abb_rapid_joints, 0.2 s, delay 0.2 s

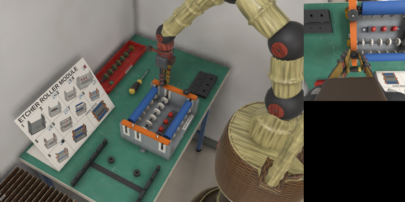R joints 15 16 38 92 0 33 164, 551 -137 137, 0 0 -100, -1 100 0, 27. Torso joints 361. Base. Camera 95 818 1232, 31 -57 -76, -88 -48 0
MoveAbsJ [14.9,16.5,37.6,92.2,0.0,33.3,164.3], vmax, fine, tool0;
g_MoveTo 26.8;
Set_torso [360.9];
Set_base [0.0,0.0,0.0];

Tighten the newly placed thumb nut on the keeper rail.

MoveAbsJ [14.9,16.5,37.6,92.2,-0.1,33.5,164.3], vmax, fine, tool0;
g_MoveTo 42.0;
Set_base [-0.1,0.0,0.0];
